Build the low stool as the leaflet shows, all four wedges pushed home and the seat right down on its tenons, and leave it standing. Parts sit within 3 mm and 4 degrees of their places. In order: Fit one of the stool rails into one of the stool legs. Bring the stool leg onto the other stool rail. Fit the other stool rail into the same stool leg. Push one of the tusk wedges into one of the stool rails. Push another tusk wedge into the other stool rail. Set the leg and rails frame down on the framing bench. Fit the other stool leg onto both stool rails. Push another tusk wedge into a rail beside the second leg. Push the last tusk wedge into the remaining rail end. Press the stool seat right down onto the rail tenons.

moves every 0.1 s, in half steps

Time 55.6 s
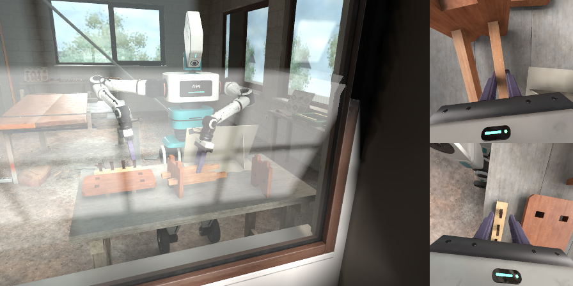C517 R390647631513599505537500407044e332550677 L479651600476596488455500589024e546563658

R498542501500504500500
R500528500
R500514500
R500506502
hold
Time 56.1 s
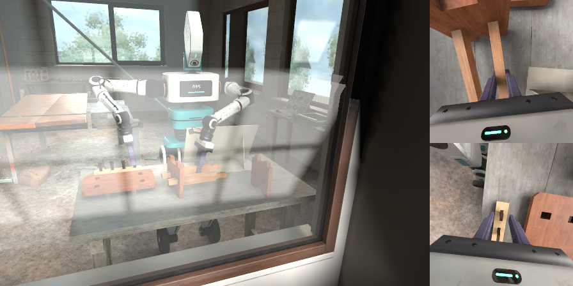C517 R389654631513599505536500407044e332551673 L479651600476596488455500589024e546563658

R500500500
hold
R500498500500502500460
R500500500500502500460
R500500500500500500460
hold
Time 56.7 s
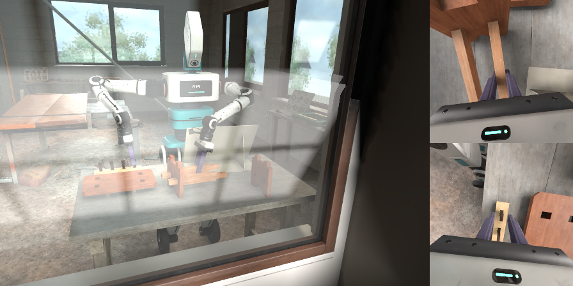C517 R389654631514599505535500406027e332551673 L479651600476596488455500589024e546563658

R500500500500500500473
hold
hold
hold
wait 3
R500474500
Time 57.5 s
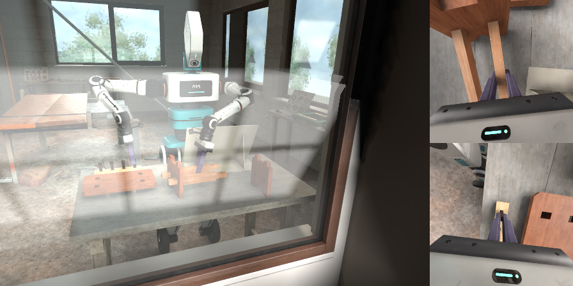C517 R389654631514599505535500406007e332551673 L479651600476596488455500589024e546563658

R506448493
R527442465
R551448434
R564456412500498500500
R573462402
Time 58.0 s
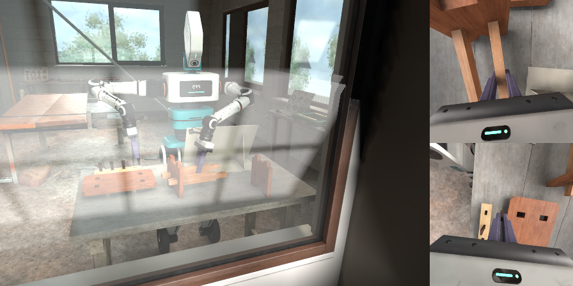C517 R401639616513599505536500407007e334554663 L479651600476596488455500589024e546562658

R575464399496498499500
R577466399494498499500e551512397
R579470400492496498500e560504403
R580476398492494498500e567502409
R578478395490492498500e571504418
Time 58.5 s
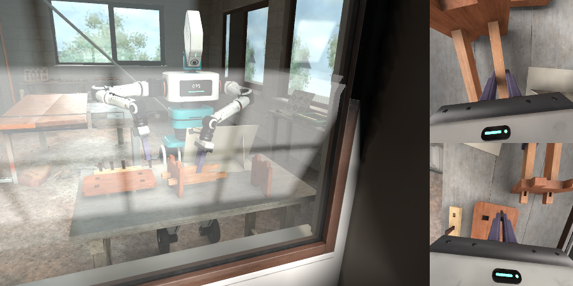C517 R422631588515599502539496408007e350557635 L479652600476596488455500589024e545562658

R578478395488490497500e572502429
R578480395486490497500e577500436
R578484397484490496500e579500443
R579492410486490497500e579500451
R575500427488492497500
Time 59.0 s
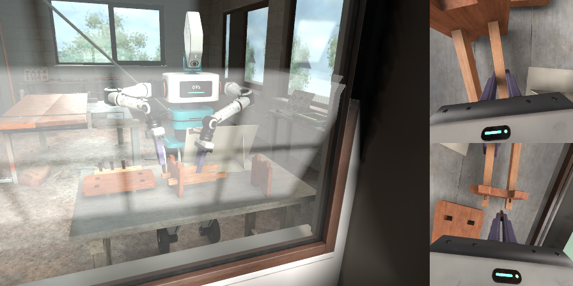C517 R444627562518598494548486413007e373557617 L479652600476596488455500589024e546563658

R556508462490494498500
R534516494
R517514506
R507508504
R503504503
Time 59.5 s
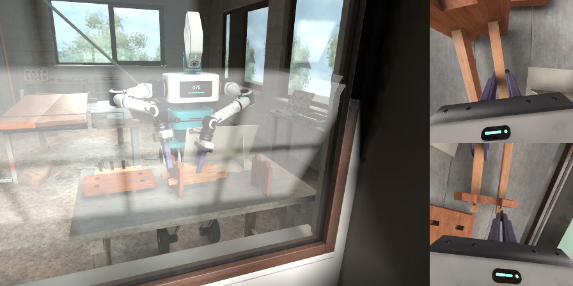C517 R452630560518598491549483415007e380559614 L479651600476596488455500589024e546563658

R501504502
hold
hold
hold
R505504503
R510508509500502500500
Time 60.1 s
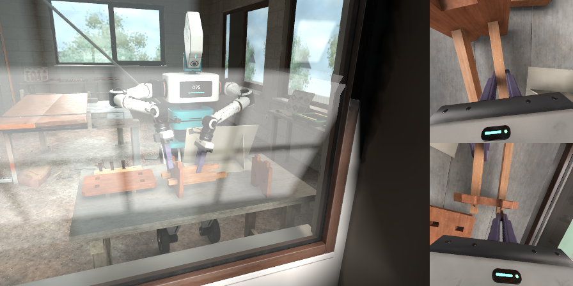C517 R453630561518598491549483414007e381559613 L479651600476596488455500589024e546563658

R514512510
R515514508
R509512504
R503508503
R499506504
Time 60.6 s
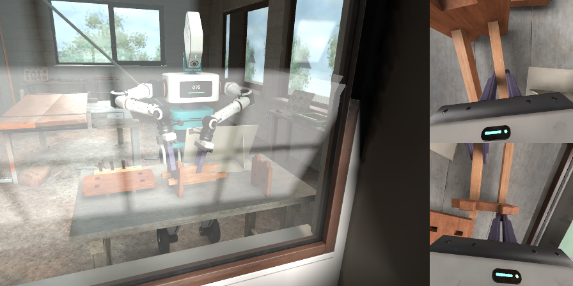C517 R455633562518598490548483414007e382560613 L479651600476596488455500589024e546563658

R497504505
R496506507503500503500
R497508503505500503500
R503508497513500507500
R504508491520500511500
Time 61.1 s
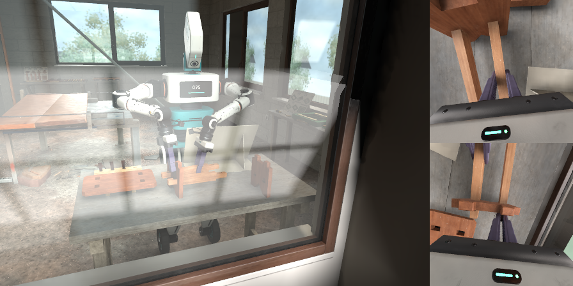C517 R455635563515599497549490413007e385561612 L479651600477596488455500589024e546563658

R506506493515500508500
hold
hold
hold
hold
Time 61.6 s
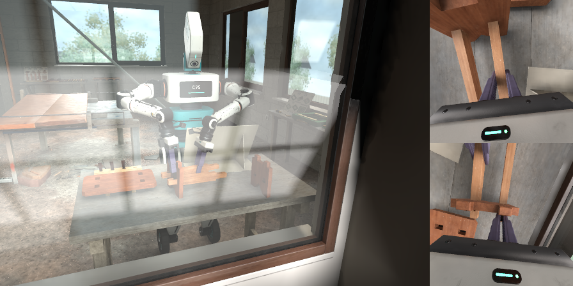C517 R455635562512599501549495413007e390561610 L479651600476596488455500589024e546563658

R501510496505500503500
R504520493509500506500
R503528495
R500532498
R498526500
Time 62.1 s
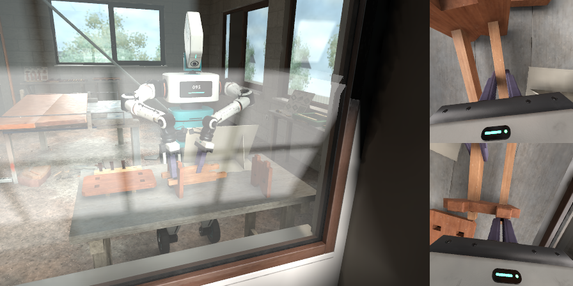C517 R456642561510599505549500413007e396564610 L479651600476596488454500589024e546563658

R498518500
R498512500
hold
hold
hold
R500502500
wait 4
R500502500500500500531
hold
hold
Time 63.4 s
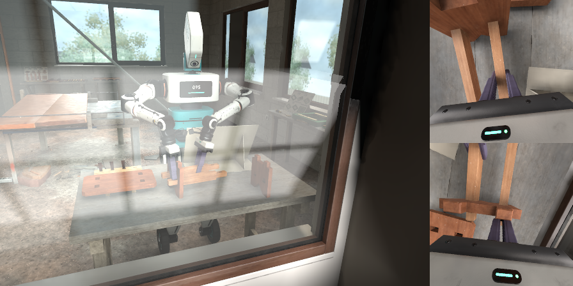C517 R456643561510599505549500413007e396565610 L479651600477596488454500589024e546563658

hold
hold
hold
hold
hold
R498484500
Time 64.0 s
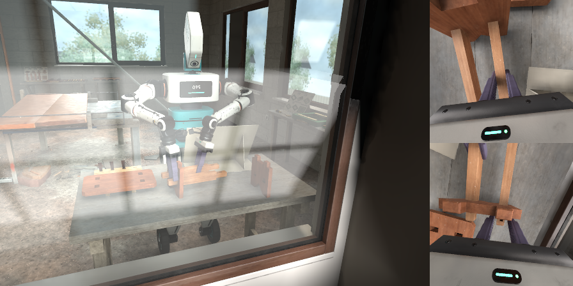C517 R456644561510599505549500413038e396565610 L479651600476596488454500589024e546563658

R494456499
R469438503500502500500e469468503
R428438510e433464513
R394450522502504500500e403470528
R380468537502504499500
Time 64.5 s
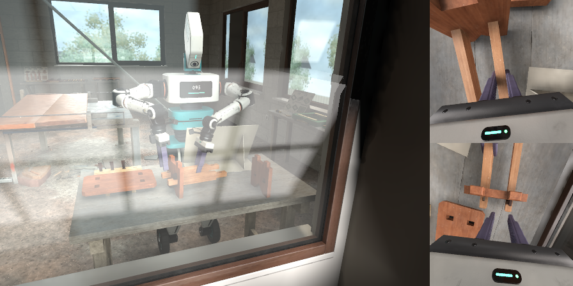C517 R442630563510599505547500412038e382558613 L479652600476596487454500589024e546563658

R379490551
R382512563
R390526573
R396530582
R403530590502502500500
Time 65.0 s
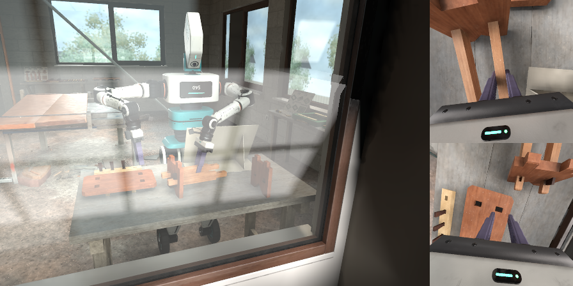C517 R411633580511599505546499411038e352559632 L479651600476596488455500589024e546563658

R409530598502504500500
R416528603502506499500
R419526606502506499500
R423524607502506499500
R425522608504506499500e465480621 Le500500500
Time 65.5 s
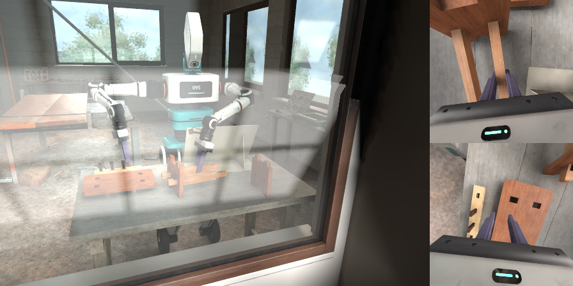C517 R388640608512599504542499409038e334555663 L479651600476596488455500589024e546563658

R436518596504506499500
R454514571502506499500
R471510546
R484504525
R491502512
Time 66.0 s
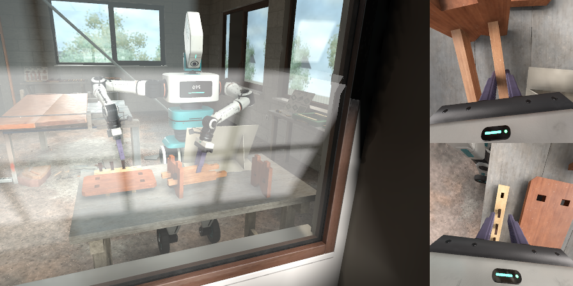C517 R376643625513599505538500408038e331552683 L479651600476596488455500589024e546563658

hold
R498500501
R500500500500502500500
R500500500
hold
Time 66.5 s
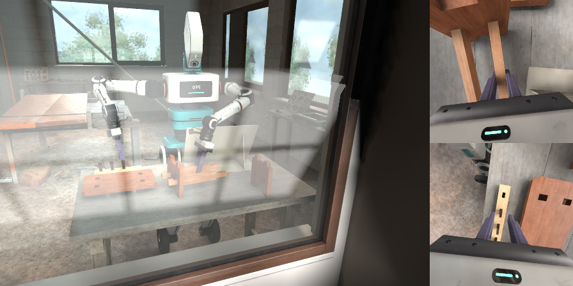C517 R376644626513599505537500407038e331551684 L479651600476596488455500589024e546563658

hold
R500518500
R500538500500502500500
R498546501500504502500
R497542503498504501500
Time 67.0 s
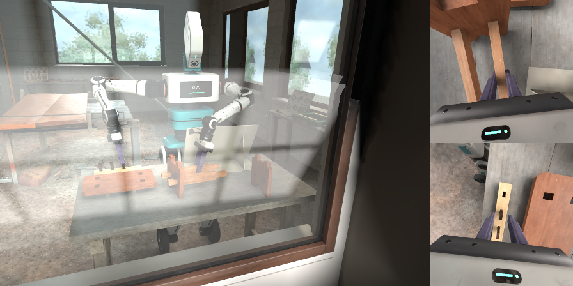C517 R375651626513599505536501407038e331551681 L479651600476596488455500589024e546563658

R500528502e499508496
R500514502500502500500
hold
hold
hold
R500500500
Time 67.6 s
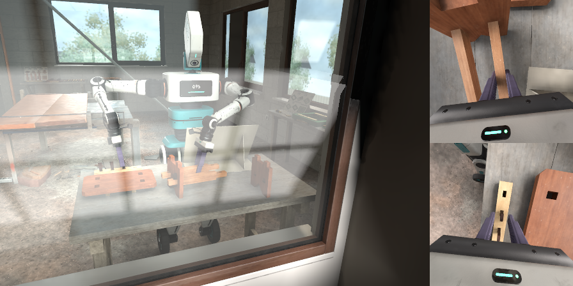C517 R375654626513599505535500406038e331552680 L479651600476596488455500589024e546563658

R500500500500500500462
hold
hold
hold
hold
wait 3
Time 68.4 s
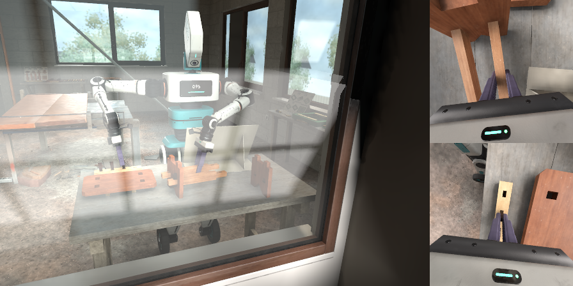C517 R375654626513599505535500406007e331552680 L479651600476596488455500589024e546563658

R502474499
R508446492
R534440469
R565446441498500500500
R584454423
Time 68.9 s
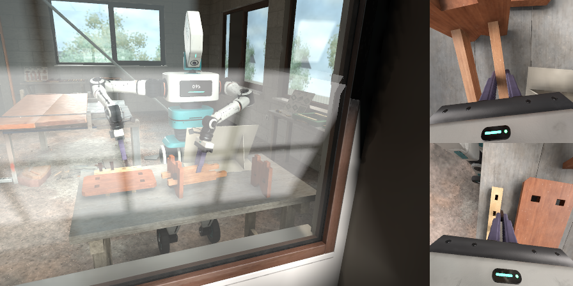C517 R383643620512599504535500406007e332553675 L479651600477596488455500589024e546563658

R594460417502498500500e529524379
R596470416503496503500
R596478416503496503500
R598478416505494503500
R600476417507490504500
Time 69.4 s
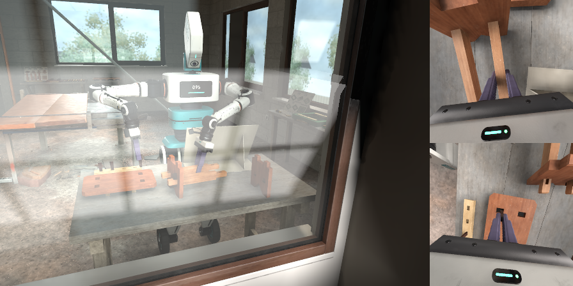C517 R409634597510599509538505408007e346558640 L479651600477596488455500589024e546563658

R601472419509488506500
R600470423511488507500e619494397
R597474430509490506500
R590482441507490506500
R569500471503494503500
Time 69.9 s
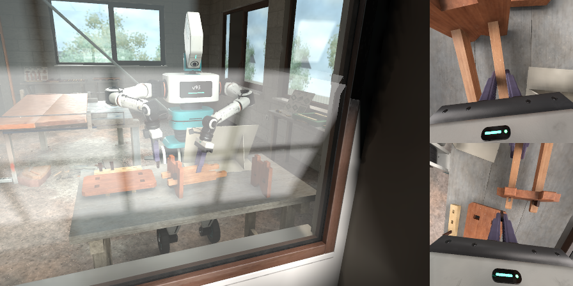C517 R436628578502598521547517413007e378558614 L479651600476596488455500589024e546563658

R544514498
R521516507498500500500
R511510505
R505506503
hold
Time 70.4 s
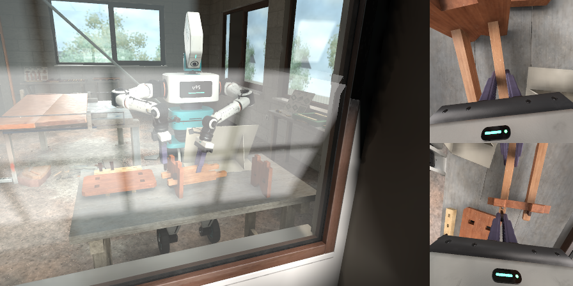C517 R442630578502598521547517414007e384559612 L479651600476596488455500589024e546563658

hold
R500500500
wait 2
R505504503
R511508507502500500500
R512512509
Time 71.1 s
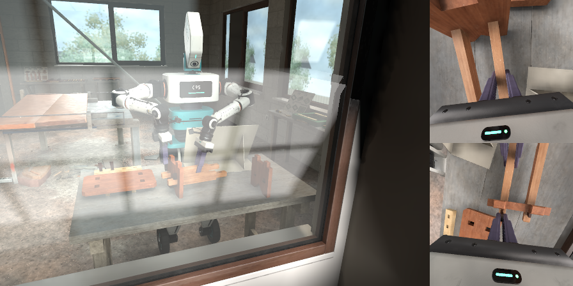C517 R444631579502598521547518414007e384560612 L479651600476596488455500589024e546563658

R513512507
R509512504
R504510501
R500506498
R501504496
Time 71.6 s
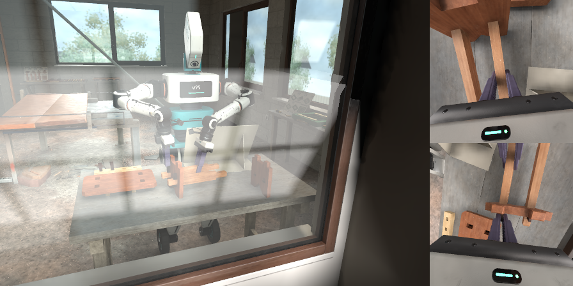C517 R446634579501598521547518414007e386561612 L479651600476596488455500589024e546563658

R503502497498500500500
R503504497495500497500
R500508502485498492500
R496508509480498489500
R496504507486500490500
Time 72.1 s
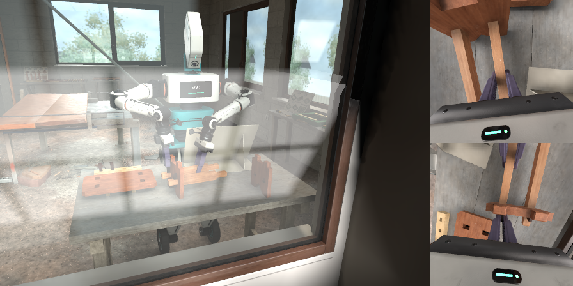C517 R445635580505599512549508413007e379561614 L479651600476596488454500589024e546563658

hold
hold
R499510504495500497500e486496507
R497520505489500495500
R497528505491500496500
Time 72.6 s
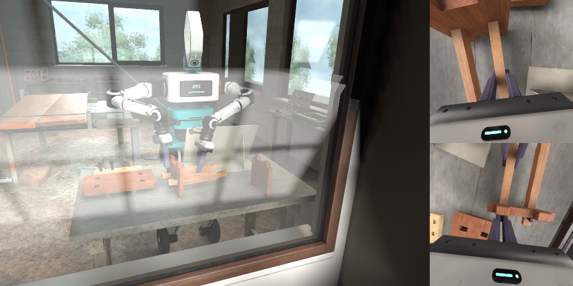C517 R445638581509599507549502413007e375561616 L479651600477596488455500589024e546562658

R499532504
R500526500
R500518500
hold
hold
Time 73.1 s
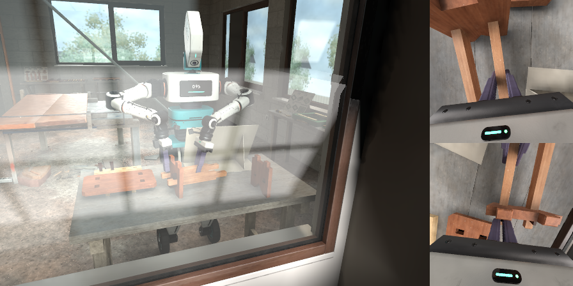C517 R445643581510599505549500413007e375563616 L479651600477596488454500589024e545563658

hold
R498508500
R498510500
hold
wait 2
R500500500
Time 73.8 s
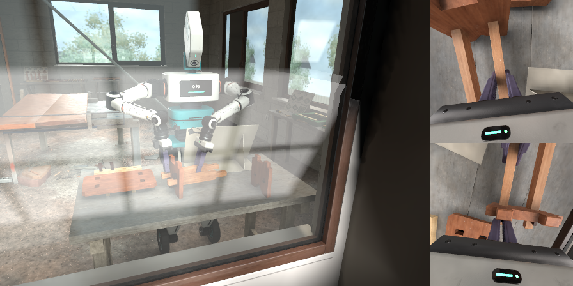C517 R445643581510599505549500413007e375564616 L479651600477596488454500589024e545563658

hold
hold
hold
R499500498500500500540
R499500498500500500540
R500500500500500500540
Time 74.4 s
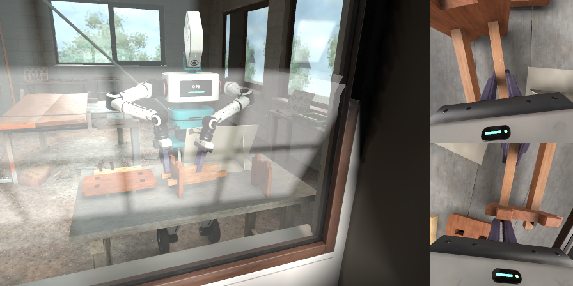C517 R445643581510599506549500413007e375564616 L479651600476596488455500589024e545563658

R500500500500500500540
R500500500500500500535
hold
hold
R498482500
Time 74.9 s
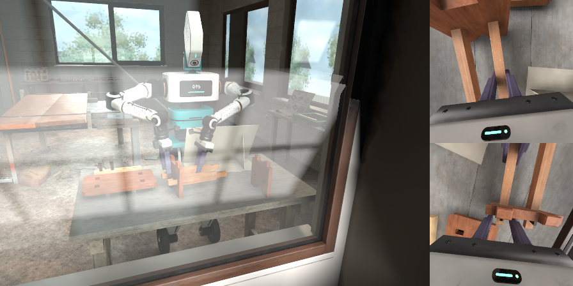C517 R445643581510599506549500413047e375564616 L479651600476596488455500589024e546563658

R495458497
R502436476
R514420448
R525412430498492500500
R530408425494480499500
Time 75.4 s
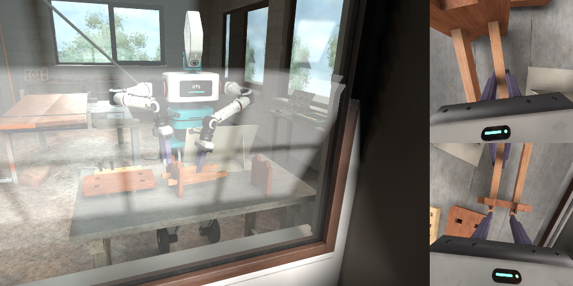C517 R448623569510599505553499415050e380558614 L479651600476596488455500589024e546563658

R526426453488456499500e543464485 Le502502500
R518452492479432501500e504472499
R511478521475420502500e475488509
R508492535477418503500e466498513
R508504535476418505500e469500511
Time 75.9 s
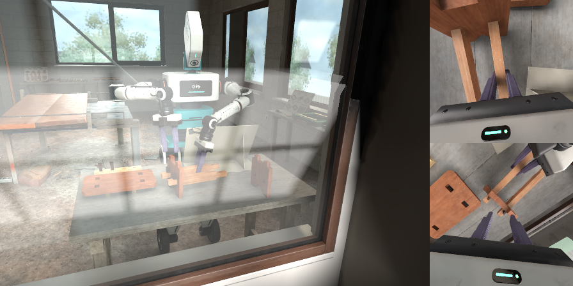C517 R452614571509599492594489467050e381552613 L479651600476596488455500589024e546563658

R507512530475418509500
R510518527477418511500
R509526523478418513500
R509524512483432512500
R508520508488452509500
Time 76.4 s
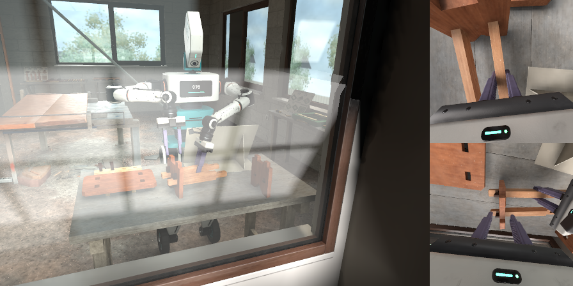C517 R454619576509597479593500538050e377554615 L479651600476596488455500589024e546563658

R505514503492470506500
R501508502495484503500
R502502500498492501500
R500502500
hold
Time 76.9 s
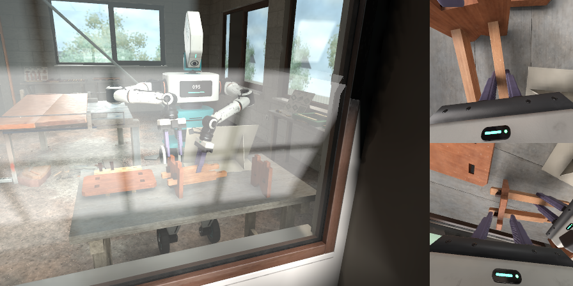C517 R455621577509597477587503549050e376555615 L479651600476596488455500589024e546563658

hold
hold
R500524498e500502500
R501550496
R501566494
R502570492
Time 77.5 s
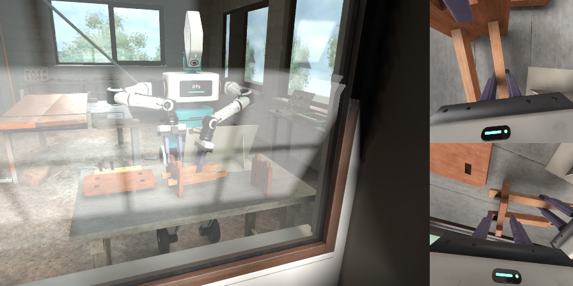C517 R455630576509597477587503548050e377558615 L479651600476596488455500589024e546563658

R501570494
R499564496
R501542496
R500520498
R500508500
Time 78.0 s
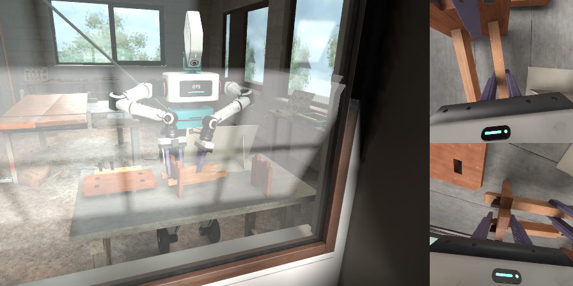C517 R455644575509597477587503548050e379564614 L479651600476596488455500589024e546563658

R500502500
hold
hold
hold
R500500500498502500460
R500500500498502500460
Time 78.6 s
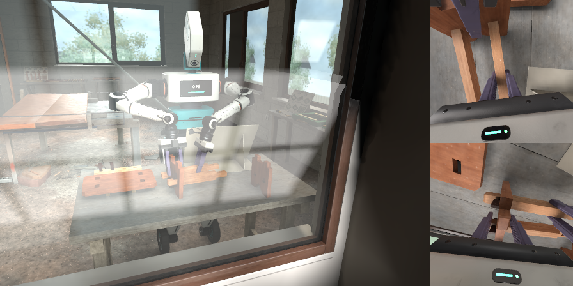C517 R455644574509597476588504548050e379564615 L479651600476596488455500589024e546563658

R500500502500500500460
hold
R500500500500500500460
R500500498500500500478
hold
R500500500
hold
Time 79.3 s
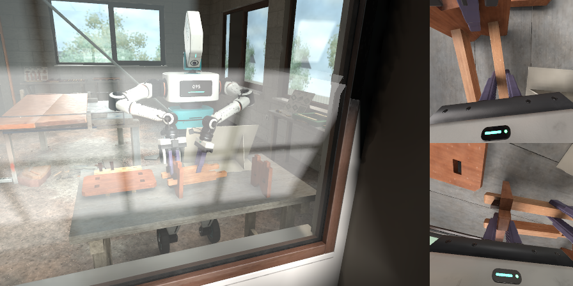C517 R455644575509597476588504548020e379564615 L479651600476596488455500589024e546563658

hold
hold
hold
L500500500500500500540
hold
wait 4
